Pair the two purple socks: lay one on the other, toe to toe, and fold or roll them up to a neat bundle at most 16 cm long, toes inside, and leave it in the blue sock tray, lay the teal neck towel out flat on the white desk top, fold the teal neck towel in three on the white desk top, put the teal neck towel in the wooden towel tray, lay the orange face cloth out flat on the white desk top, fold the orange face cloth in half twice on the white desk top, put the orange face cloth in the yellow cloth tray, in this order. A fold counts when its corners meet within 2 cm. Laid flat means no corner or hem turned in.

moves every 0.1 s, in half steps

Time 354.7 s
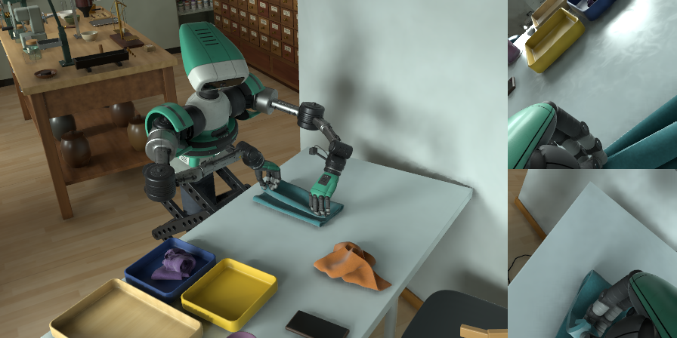C528 R496758692500600500567500575001t516543622i520560626m504558625r487552622l473554610e415709622 L541758646501600500567499574000t516450620i523447625m503447624r487451622l473449609e543711743

R497498496500502500500t502520491 L498498499t502486493i497512495
R495498493t501510496i500489496m500495498r500503500l500503500 L498498499499498502500t500495498i498507497m501501499r500497500l499497500
R495498493t500496501i501497499m500501499r500507500l499508500 L496496498t499510503i499497500m501494501r500490500l498492500
R494498495t499491502i501500500m500502500r500508500l500505499 Lt499514504i500497500m500495501r500492500l500495500
R494498495501500503500t499484502i501506499m500508499r500508499l499511500 L497496496t499521504i500491501m500489502r500490500l501489500
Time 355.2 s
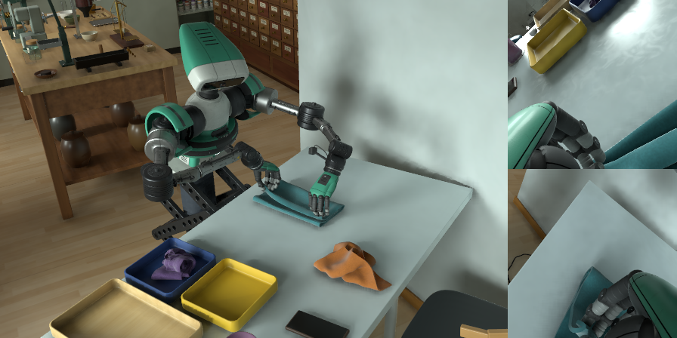C528 R495758690500600500567500574007t515537623i521560626m504560625r487559622l472560609e413709622 L540757645500600500566500575002t515460623i521444625m504443625r487443622l472443609e543711743

R495498493t499490502i500503500m500503500r500504500l500504500 Lt500510502i500496501m500497501r500497500l501495500
R496498494500500500500t500490501i500507500m500506500r500507500l500509500 L497496496t500509500i500493500m500493500r500493500l501493500
R495498496t500498500i500502500m500502500r500504500l501503500 L498494499t500501500i500499500m500499500r500497500l500497500
R495498497t500494500i500507500m500507500r500508500l500508500 L497494496t500506500i500493500m500493500r500492500l500492500
R495498497t500500499i500501500m500501500r500502500l500502500 L497494496t500502500i500498500m500498500r500498500l500497500
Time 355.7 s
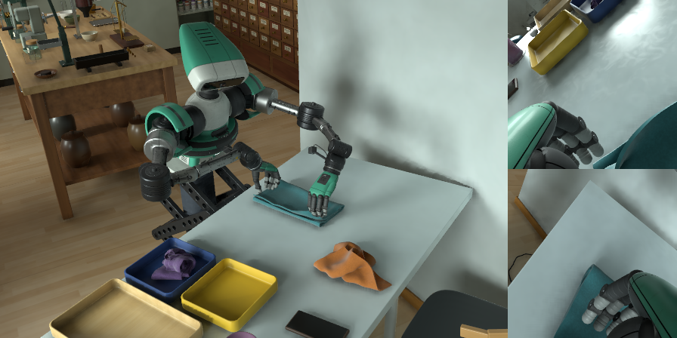C528 R494757689500600500567500574027t515525625i521568625m504568625r487568621l472570609e411709622 L540756644500600500566500575022t515471624i521435626m504435625r487434622l473432610e543711742

R494498495t500495500i500506500m500506500r500506500l500506500 L495494496t500507500i500493500m500493500r500493500l500493500
R493496492t500499500i500501500m500501500r500502500l500502500 L495490496t500501500i500499500m500499500r500499500l500499500
R493494492t500493500i500507500m500507500r500507500l500507500 L495488493t500506500i500493500m500494500r500494500l500493500
R491490491t500498500i500502500m500502500r500502500l500502500 L492486489t500502500i500498500m500499500r500498500l500498500
R488486488t500494500i500506500m500506500r500506500l500506500 L488482488t500507500i500493500m500493500r500493500l500493500
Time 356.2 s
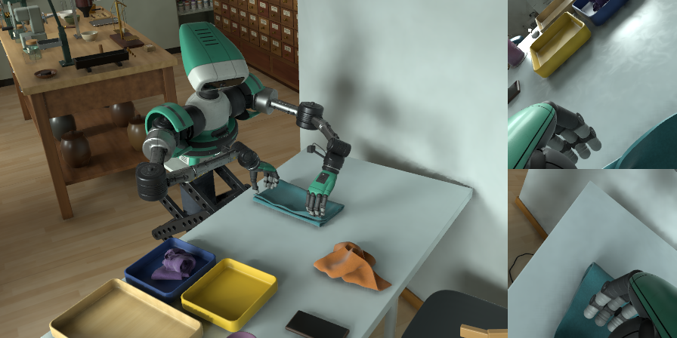C528 R492756687500600500567500574038t514521624i521573625m504573625r487574621l472576609e408708622 L538754643500600500566500575033t515477624i521429625m504429625r487429622l473426610e542710741

R487482485 L486478487t500502500i500499500m500499500r500499500l500499500
R485478484 L487476489t500506500i500494500m500494500r500494500l500494500
R485474481 L489476490
R482472478 L488472492
R481470475 L490470493
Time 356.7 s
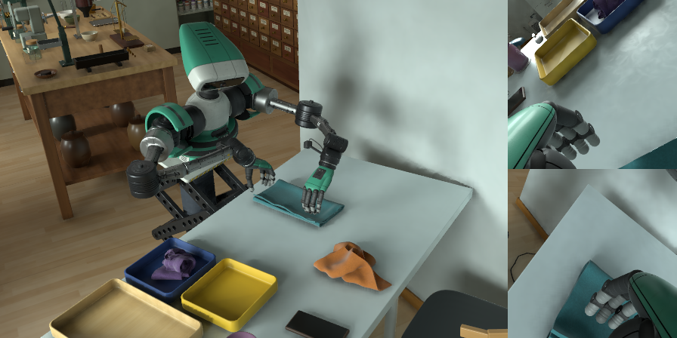C528 R488750682500600500567500574045t514517624i521577625m504577625r487578621l472580610e402705622 L535748640500600500566500575045t515483624i521423625m504423625r487422622l472420610e541707738

R480464468 L489470495
R481456462 L491468496
R481452457 L490464497
R481452457 L492464498
R485468471 L494476499
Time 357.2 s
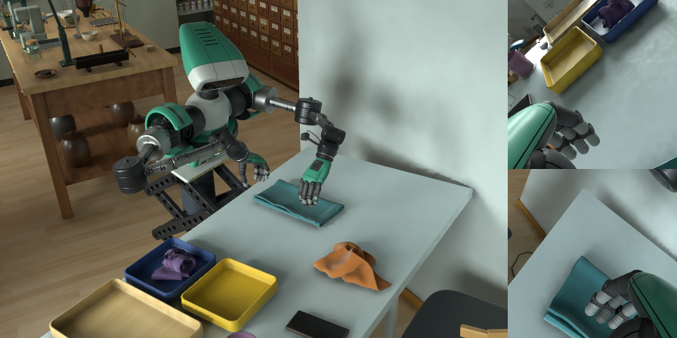C528 R483739673500600500567500574045t514517624i521577625m504577625r487578621l472580610e392702623 L533740639500600500566500575045t515483624i521423625m504423625r487422622l472420610e540704737

R493486488
hold
R502500501
hold
hold
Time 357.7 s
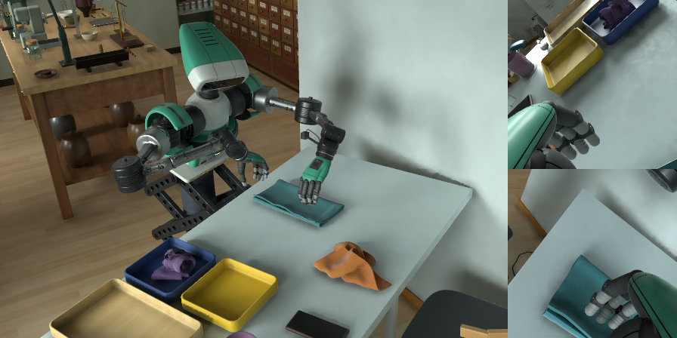C528 R483739672500600500567500574045t514517624i521577625m504577625r487578621l472580610e391701624 L533739639500600500566500575045t515483624i521423625m504423625r487422622l472420610e540703736

L519502529e520498527
L539504557
L555506571
L550510566
L546514560502502501500
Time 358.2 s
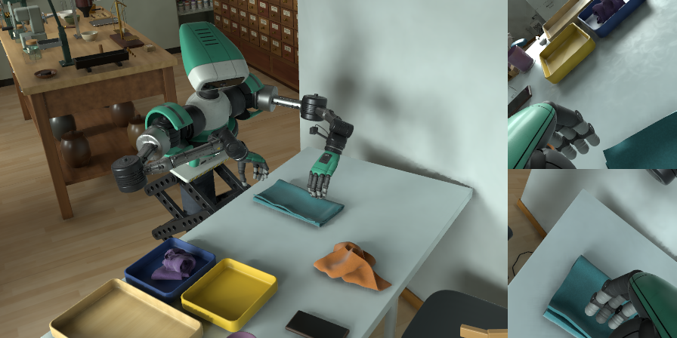C528 R483739672500600500567500574045t514517624i521577625m504577625r487578621l472580610e391701624 L543741652500600499566500575046t515483624i521423625m504423625r487422622l472420610e547705748

L541514558
L537514551e518504546
Re500492500 L535514548
L531516542
L528520538
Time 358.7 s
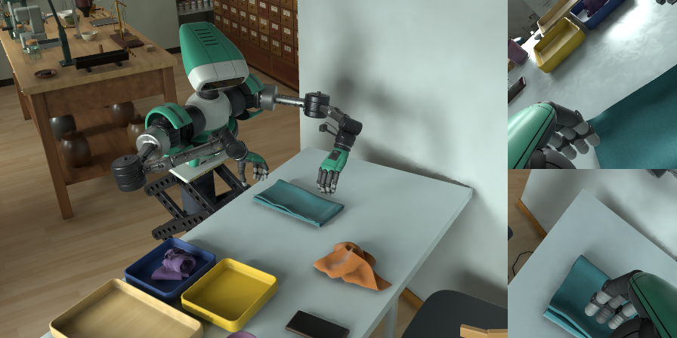C528 R483739672500600500567500574045t514517624i521577625m504577625r487578621l472580610e391700624 L552745664500600500567500574046t515483624i521423625m504423625r487422622l472420610e551707759

L525524535503500499500
L524526534504500497500
L519530529504500495500
L518534527504500495500
L515534520506500496500
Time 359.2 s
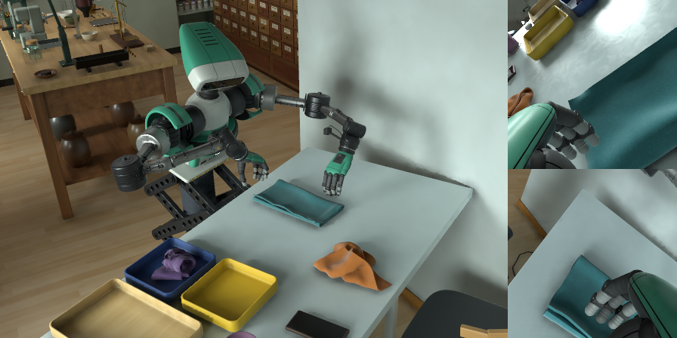C528 R483739672500600500567500574045t514517624i521577625m504577625r487578621l472580610e391700624 L557752672502600503567496574046t515483624i521423625m504423625r487422622l472420610e552710765

L514532518506500496500
L508520511
hold
hold
hold
L499510497501500498500
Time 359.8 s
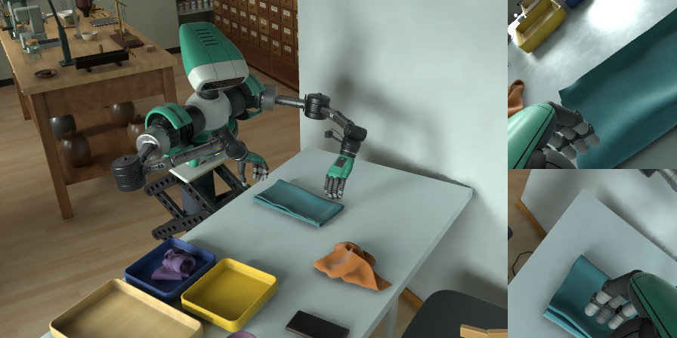C528 R483739672500600500567500574045t514517624i521577625m504577625r487578621l472580610e391700624 L559756674504600505567494574046t515483624i521423625m504423625r487422622l472420610e552711766

L499520497
L499524497
L500518500
L500512500
L500508500
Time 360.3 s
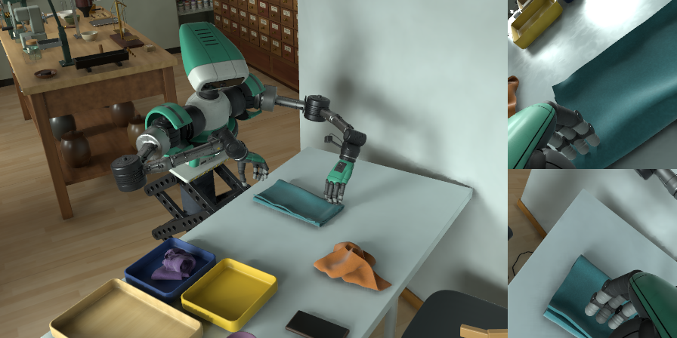C528 R483739672500600500567500574045t514517624i521577625m504577625r487578621l472580610e391700624 L559761673504600506567493574046t515483624i521423625m504423625r487422622l472420610e552713766

L502504501
L504502502
L505500504
L505498504
L506498505
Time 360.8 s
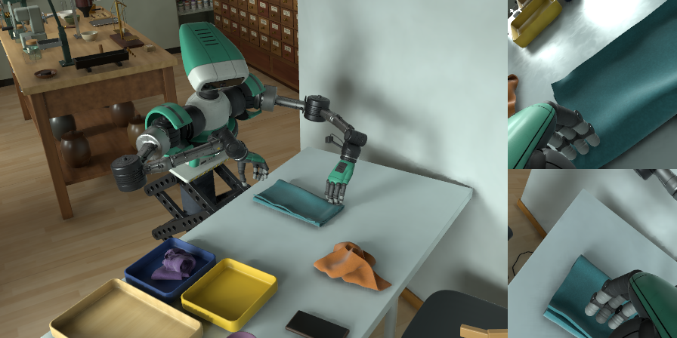C528 R483739672500600500567500574045t514517624i521577625m504577625r487578621l472580610e391700624 L560761674504600506567493574046t515483624i521423625m504423625r487422622l472420610e552713766

L506500505
L506500505
L505500507
L505498507e503492508
L505500507
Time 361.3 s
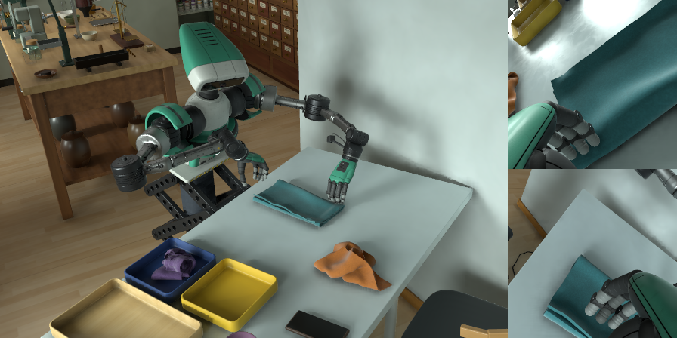C528 R483739672500600500567500574045t514517624i521577625m504577625r487578621l472580610e391700624 L561761675504600506567493574046t515483624i521423625m504423625r487422622l472420610e552713767

hold
L502500501
hold
L500498500
hold
R500504500503500499500t501501500i500499500m500499500r500499500l500499500 L495488496499500497500t500499500i500502500m500501500r500502500l500502500
R503510499505500494500 L489472486
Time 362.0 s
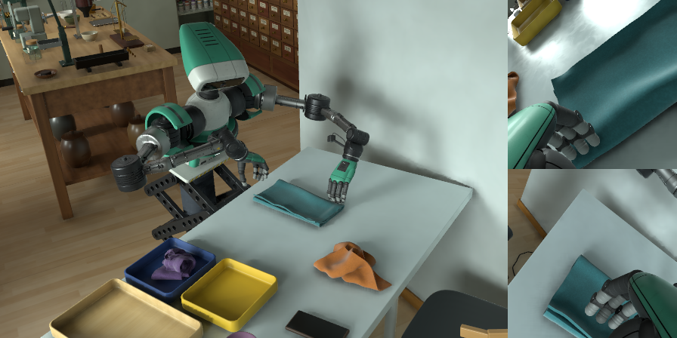C528 R483739672500600501567500574045t514517624i521577625m504577625r487578621l472579610e391700624 L562761675505600506567493574045t515483624i521423625m504423625r487422622l472420610e552712767

R504516500509500491500t501503500m500499500r500497500l500497500 L483460476502500496500t500497500i499501500r500505500l500503500
R505520503512498490500t500508499i500497500m500499500 L479462470504500495500t501492499i499503499m500502499r500505500l500505500
R505520503512498490500t500503500i500496500m500496500r500496500l500497500 L473472465504500495500t500499500i500501500m500501500r500503500l500503500
R505520503512500488500t500508499i500495500m500498500 L468484460505500494500t501492499i500505500m500503500
R507520503512500488500t500500501i500498500 L463488453508500493500t500500501i500501500m500501500r500502500l500501500
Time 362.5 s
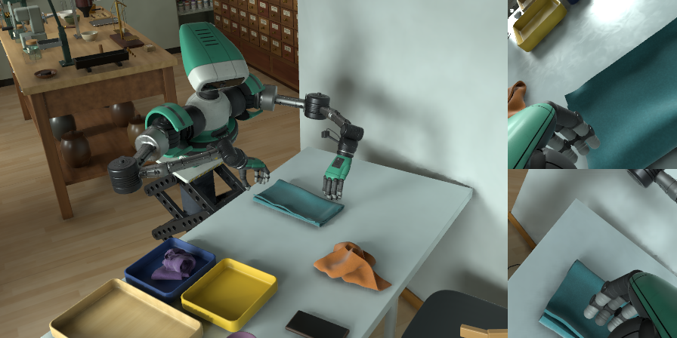C528 R485743673508599510566487574035t515523624i521572625m504573625r487573621l472576609e387703625 L556753668509599508566488574038t515478624i521426625m504425625r487428622l472425610e551708760

R507522503512500490500t500501500i500499500m500499500r500497500l500497500 L455490447512500490500t500498500i500504500m500505500l500502500
R507522503512500490500t500507499i500495499m500497500r500496500l500495500 L449490440512500488500t500495499i500503499m500502499r500504500l500504500e474474430
R506522505512500490500t500501500i500498500m500498500r500498500l500499500 L448494437512500488500t500499500i500501500m500502500r500502500l500501500
R508520506512500490500t500501500i500497500m500495500r500497500l501497500 L452494439512500488500i500501500m500502500r500502500l500503500
R508518506510500489500t500501500m500499500 L456498445512500490500t500495499i500503500r500501500
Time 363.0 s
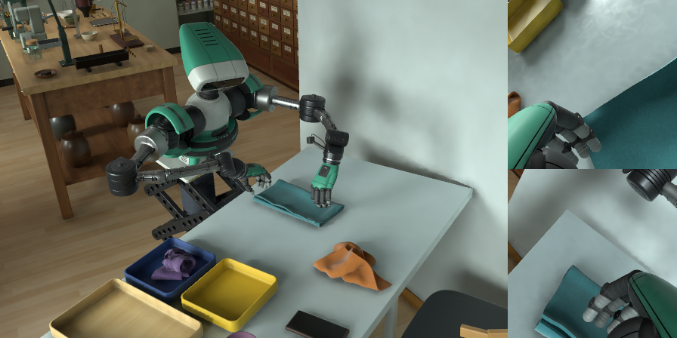C528 R487749674517597520564474572028t515527624i521569625m504571625r487570621l472573610e385705626 L545751654517597519564474572031t515475624i521430625m504429625r487431622l472428610e544703742

R507518503510500489500t501509498i500495499m500498499 L462500450510500489500t499500500i500501500m500501500
R505518503509500491500t500499500i500499500m499500500 L466504455510500489500t500497500
R505518503511500492500t500504499i500497499m500498500 L471508459509500491500t501490498i500505499m500503499
R505516503509502491500t499495502i500502501 L474514463509500491500t500501500i500499500m500500501
R505516503508502493500t500497501 L475518468506500492500t500493498i500504499m500503499
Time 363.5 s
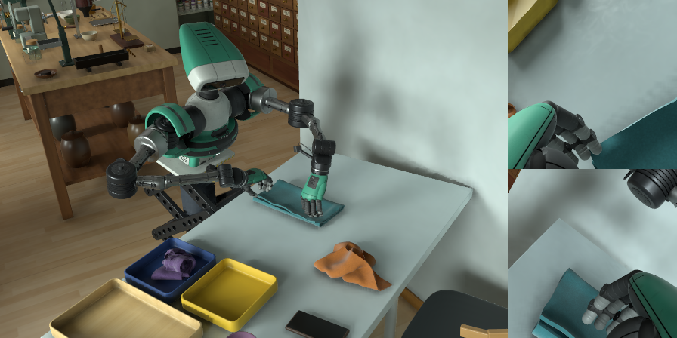C528 R489753675524593528562463569021t515530623i521565625m504568625r487568621l473570610e384708627 L537753643525593528562463569019t516467623i521434624m504431625r487432622l472430610e531701726

R505516503508500493500 L476520471506500492500t499507502i500499501m500501501
R505512503507500495500t500498500 L484518479505500494500
R504506502 L491510487
hold
L502498501
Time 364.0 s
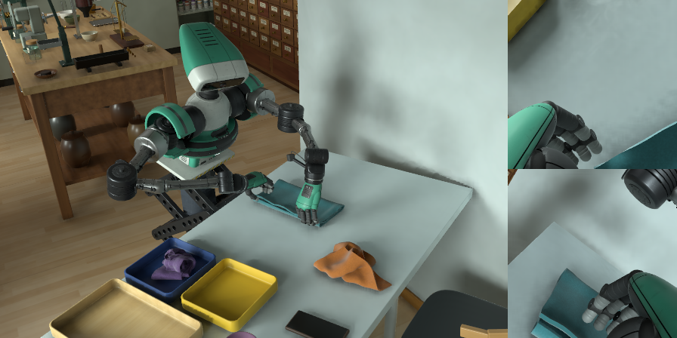C528 R490756676528591531561458567026t515526624i521568626m504568625r487568621l473570610e384709627 L534756638529591531560458568026t515474625i521433625m504432626r487432622l472430610e522702719

hold
hold
hold
L500512500
L500524500502500501500
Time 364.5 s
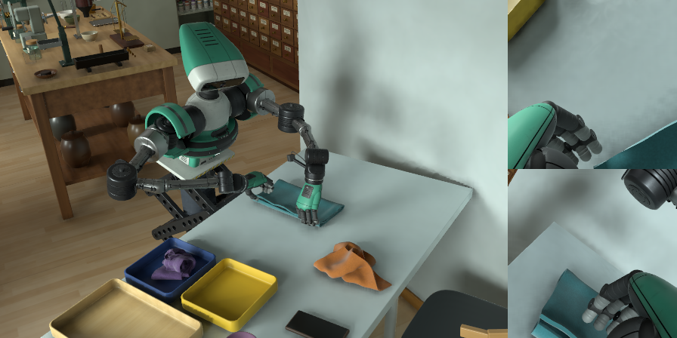C528 R490756676528591531561458567026t515526624i521568626m504568625r487568621l473570610e384709627 L534758638529591531560458568026t515474625i521433625m504432626r487432622l472430610e523702719

L499528502
L499524502
L503518504
L504514506
L506506510
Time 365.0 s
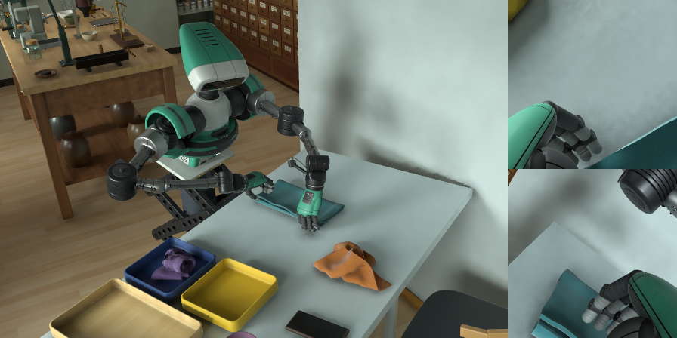C528 R490756676528591531561458567026t515526624i521568626m504568625r487568621l473570610e384709627 L534763639528590532560457567026t515474625i521433625m504432626r487432622l472430610e522705719

L507504512
L509500513
L507500512e518494513
L506498510
L505496509t500498500m500501500r500502500l500502500
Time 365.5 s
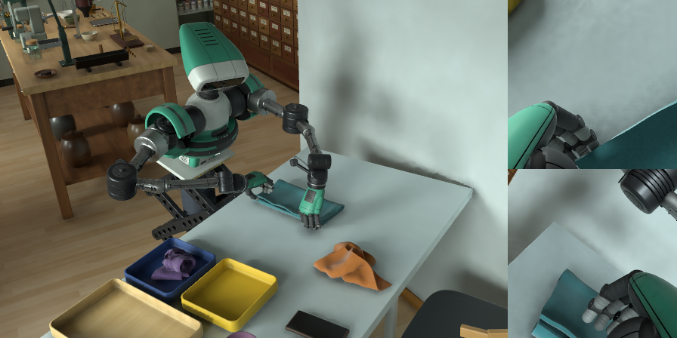C528 R490756676528591531561458567026t515526624i521568626m504568625r487568621l473570610e384709627 L536763642529590532560457567026t515474625i521433625m504432626r487432622l472430610e527704723

R500500500 L502496505i500502500m500502500
L501494503t500496500i500503500m500503500r500503500l500503500
L500494500t500496499i500502500m500501500r500506500l500506500
L498492499t501489497i500505499m500503499r500506500
L500492500t500496500i500505500m500505500r500504500
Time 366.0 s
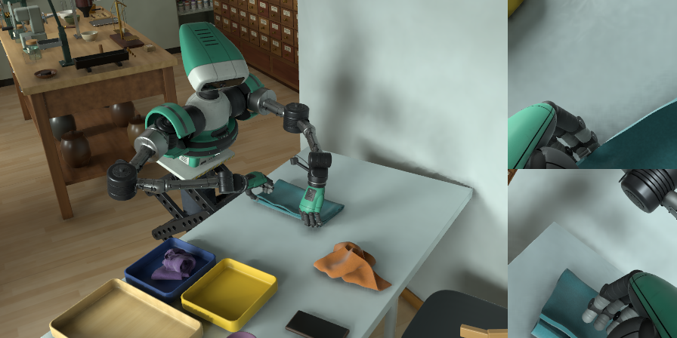C528 R490756676528591531561458567026t515526624i521568626m504568625r487568621l473570610e384709627 L536762642528590532560457567014t515466623i521437625m504436625r487439622l472437610e528704723

L500492500t500495499i500503499m500502499r500503500l500503500
L500492500t499504501i500500501m500501500r500502500
Lt500498500i500504500m500505500r500504500l500504500
L499494502t500499501i500503501m500504501
Li500505500m500505500
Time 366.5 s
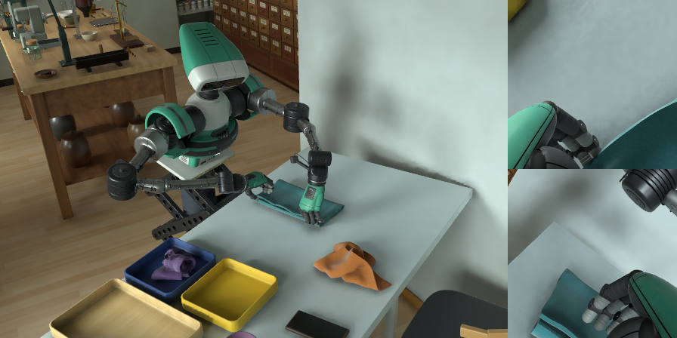C528 R490756676528591531561458567026t515526624i521568626m504568625r487568621l473570610e384709627 L536760642528590532560457567008t515464624i521442626m504442626r487443622l472441610e528703723

L502496501t500497501i500506500m500505500r500506500l501506499
L500498500t500495500i500506500m500506500l500506500
Lt500495500i500506500m500505500r500506500l500506500
Lt500494500i500507499m500506500r500506500l500505500
Lt500493499i500507498m500506499l501504500
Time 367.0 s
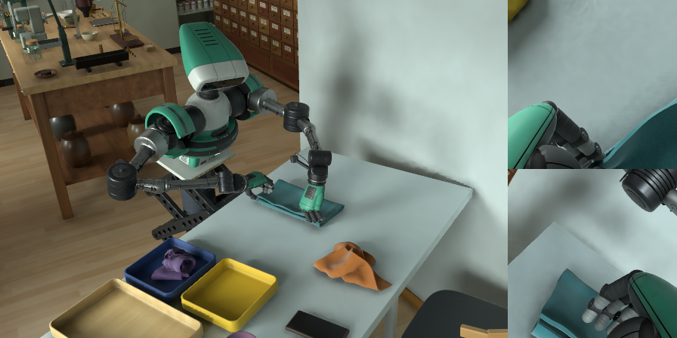C528 R490756676528591531561458567026t515526624i521568626m504568625r487568621l473570610e384709627 L536760642528590532560457567000t515462626i521447626m504448626r487451622l472449609e528703723

Lt500491499m500506499
Lt501486496i499509497m500504498
Lt502477491i498514495m501506496
Lt503469486i498519492m501509495
Li498518492
hold
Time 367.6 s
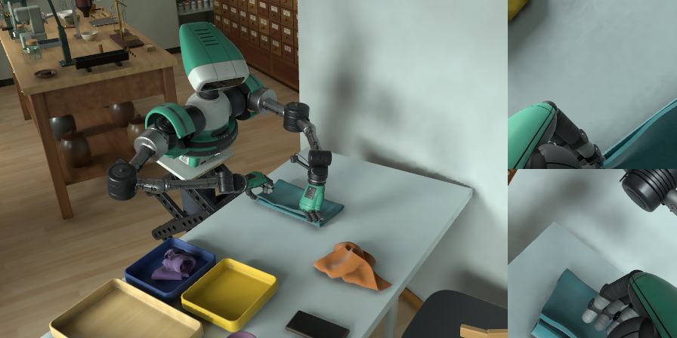C528 R490756676528591531561458567026t515526624i521568626m504568625r487568621l473570610e384709627 L536760642528590532560457567000t515460626i520449626m503449626r487453622l473451610e528703723

hold
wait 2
L504492502499502502500
L507486503496502503500
L511482505496500505500
L511482505
